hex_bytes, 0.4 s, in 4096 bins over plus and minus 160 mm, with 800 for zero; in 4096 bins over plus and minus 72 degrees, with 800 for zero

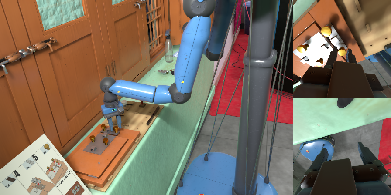R 234 658 1740, 0 100 0, 47 0 88, 94. L -217 714 1069, 0 100 0, 91 0 41, 30. Base. Camera 791, -4 47 88, 100 9 0

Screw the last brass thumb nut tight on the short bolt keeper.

8008008008008008000007F87FC8098027FC253AD0800800800
